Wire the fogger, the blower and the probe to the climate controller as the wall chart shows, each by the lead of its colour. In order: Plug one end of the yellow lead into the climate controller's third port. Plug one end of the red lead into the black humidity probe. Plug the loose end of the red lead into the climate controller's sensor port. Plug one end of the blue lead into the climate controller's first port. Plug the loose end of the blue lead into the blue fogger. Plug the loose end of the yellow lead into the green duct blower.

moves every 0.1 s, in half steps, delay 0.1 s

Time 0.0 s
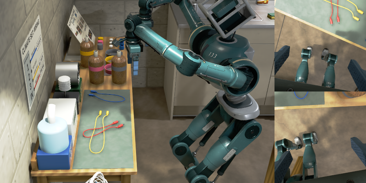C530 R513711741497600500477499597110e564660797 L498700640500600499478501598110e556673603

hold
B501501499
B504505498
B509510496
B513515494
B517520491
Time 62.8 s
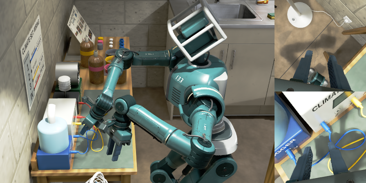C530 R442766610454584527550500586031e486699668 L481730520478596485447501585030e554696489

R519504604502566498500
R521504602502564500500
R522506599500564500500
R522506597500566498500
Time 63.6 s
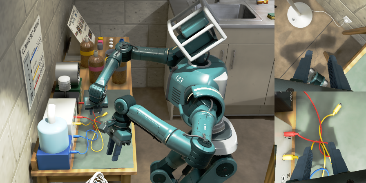C530 R451768653494585552599500511031e486699691 L481730520478596485447501585030e554696489

R522502591500562500500e513480558
R524510589500564498500e515488558
R524520583500562500500e515508558
R520540566500552500500e511526544
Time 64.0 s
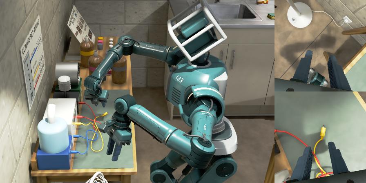C530 R456770672518585549594500467031e489697703 L481730520478596485447501585030e554696489

R513554544500542500500
R507552522500526500500
R502542508500514500500
R500522502
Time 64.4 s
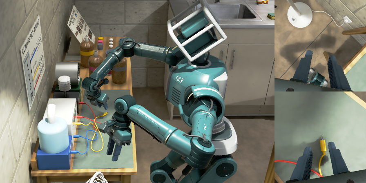C530 R459780678528585544585499447031e490703707 L481730520478596485447501585030e554696489

R500508500
R500500500500500500500
hold
R500502500500500500495
R502512500500500500500
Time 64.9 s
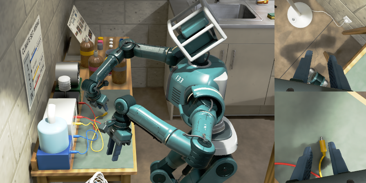C530 R459781678529585544584499446029e490704707 L481730520478596485447501585030e554696489

R504522502500502500500
R506532504500504500500
R504538504500504500500
R504534502500504500500
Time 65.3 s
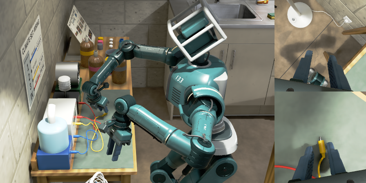C530 R459786679529585544583499445026e490707706 L481730520478596485447501585030e554696489

R504526500
hold
hold
R500500500
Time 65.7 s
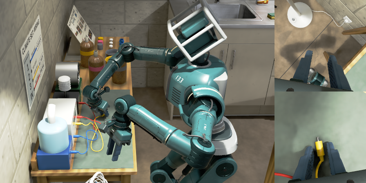C530 R460791679530585543583499444026e490709706 L481730520478596485447501585030e554696489

R500500500500500500475
hold
hold
hold
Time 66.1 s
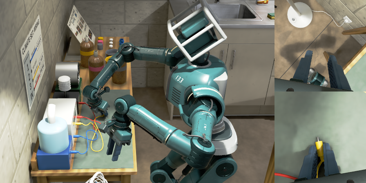C530 R460791679530585543583499444011e490709706 L481730520478596485447501585030e554696489

hold
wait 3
R500476500500496500500
R498446502500492500500
R498412508500484500500
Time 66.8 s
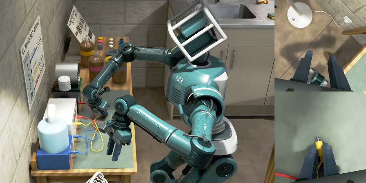C530 R460787679529585544584499445011e490706707 L481730520478596485447501585030e554696489

R496396514500474500500
R489406530500456500500
R481430546500442498500
R479462557502434498500
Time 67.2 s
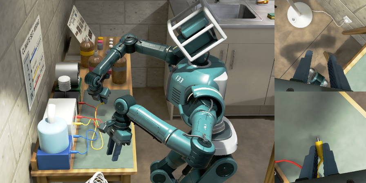C530 R458768683517585549595500468011e494695715 L481730520478596485447501585030e554696489

R477486559502432500500e533474549
R477498559500432500500
R477502557500432500500
R477504557500432500500
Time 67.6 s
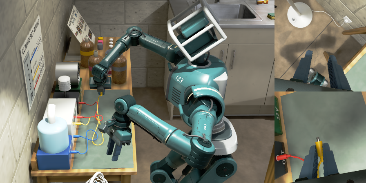C530 R453765694492585552599499516011e502692726 L481730520478596485447501585030e554696489

R477506557500434500500
R477504557500434500500
R479504557500432500500
R479504555500432500500
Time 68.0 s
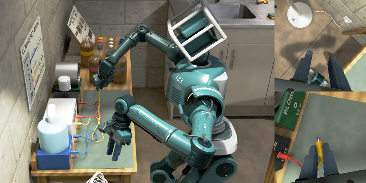C530 R448766705469585542580499560011e515693739 L481730520478596485447501585030e554696489

R479504553500432500500
R481504552500432500500
R481506552500432500500
R475516549500432500500
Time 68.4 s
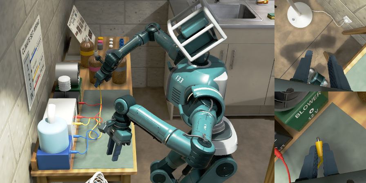C530 R444767715453585522542500591011e530697749 L481730520478596485447501585030e554696489

R465530543500434500500
R455552531502448500500
R448564517502464502500
R456558505500480502500
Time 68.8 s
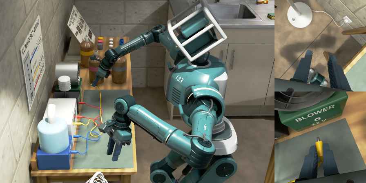C530 R437775723448585502503499600011e530700749 L482730520478596485447501585030e554696489

R468542499500490500500
R484522496
hold
hold
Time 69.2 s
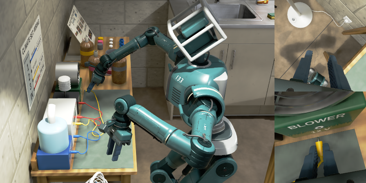C530 R431783723448585498496499600011e525702747 L481730520478596485447501585030e554696489

hold
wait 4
R496498504
R492496506500498498500
R492496508500498496500
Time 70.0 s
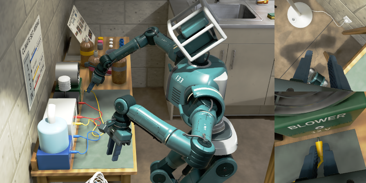C530 R431782723448585498496499600011e524702746 L481730520478596485447501585030e554696489

R492496506
R492496506500500498500
R490496502
R490498500
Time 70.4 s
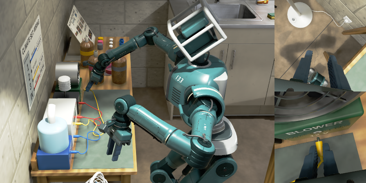C530 R429781725450586498495500600011e523702746 L481730520478596485447501585030e554696489

R488500498
R488500498
R488500500
R486500500
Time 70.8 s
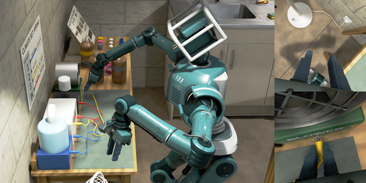C530 R427781724450586498495500600011e521702744 L481730520478596485447501585030e554696489

R484500500
R482500500
R480500500
R478500501
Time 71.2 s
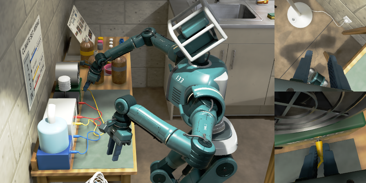C530 R426781724451587498495500600011e519702743 L482730520478596485447501585030e554696489

R480500500
R498500502500500502500
hold
R498500500
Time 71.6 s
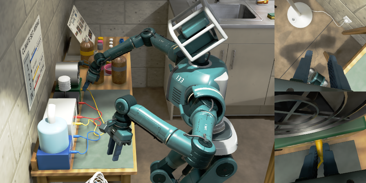C530 R425781724451587497495500600011e519702743 L481730520478596485447501585030e554696489

hold
hold
hold
R500500500500500502500
R502500500
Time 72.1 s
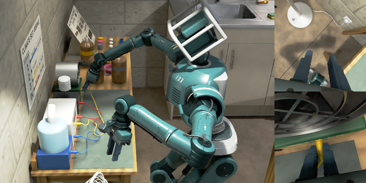C530 R425781724451587498495500600011e519702743 L481730520478596485447501585030e554696489

hold
hold
R504500500
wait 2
R502500500500500500519
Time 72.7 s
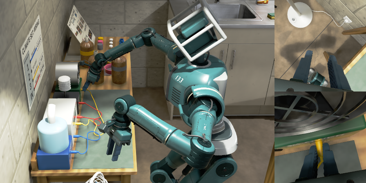C530 R425781724450586498495500600011e520702744 L481730520478596485447501585030e554696489

R500500500
R500498500
R500492500
R508476500
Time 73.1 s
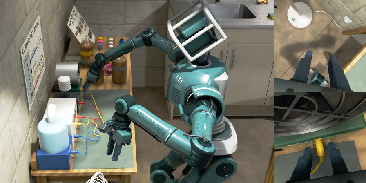C530 R426780724450586498495500600030e520702744 L481730520478596485447501585030e554696489

R518458500
R532438495
R546426485500500498500
R561424466500500494500
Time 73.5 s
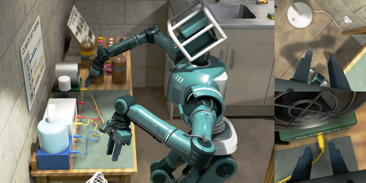C530 R432769723450586498495500600030e528699748 L481730520478596485447501585030e554696489

R575430446502500492500
R584444430502500490500
R586458422500500490500
R584466420500500488500
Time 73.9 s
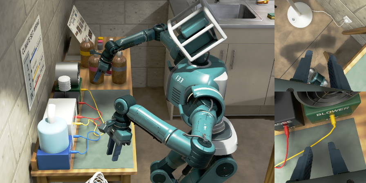C530 R448757710455589498495499600030e536698752 L481730520478596485447501585030e554696489

R582470420500500488500e508484502
R572472428500500490500
R561476438500500490500
R545484455
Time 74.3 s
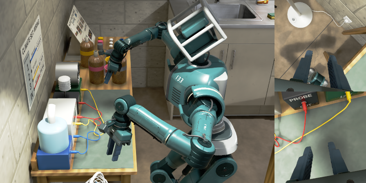C530 R463751695461592499495499600030e537695751 L481730520478596485447501585030e554696489

R533490469500500494500
R520494484
hold
hold
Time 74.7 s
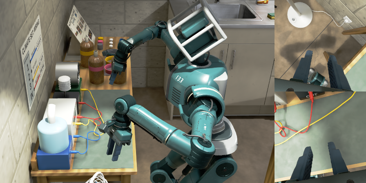C530 R468749691463593499495499600030e536694751 L481730520478596485447501585030e554696489

hold
hold
hold
hold
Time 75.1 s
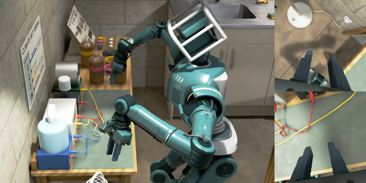C530 R468749691463593499495499600030e536694751 L481730520478596485447501585030e554696489

hold
hold
hold
hold
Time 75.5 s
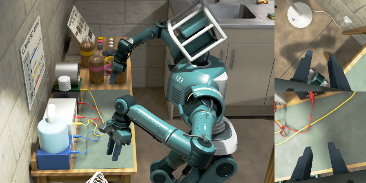C530 R468750691463593499495499600030e536694751 L481730520478596485447501585030e554696489

done
